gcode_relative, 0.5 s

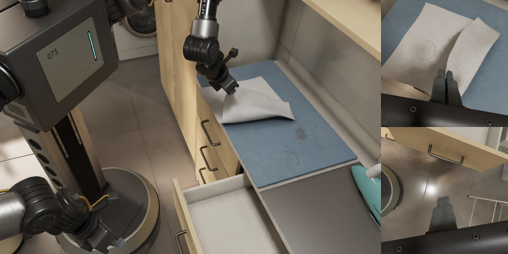R 460 -311 941, 36 24 -90, 91 -30 28, 0. L 511 323 993, 23 52 -83, 85 -51 -9, 2. Camera 764 -510 1715, -31 61 -73, 89 45 0

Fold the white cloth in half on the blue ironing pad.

T1 G91 G1 X0.0 Y0.0 Z0.0 A0.0 B0.0 C0.0 S0.6
T2 G91 G1 X-46.2 Y30.4 Z-9.3 A-8.0 B-5.4 C17.6 S0.0
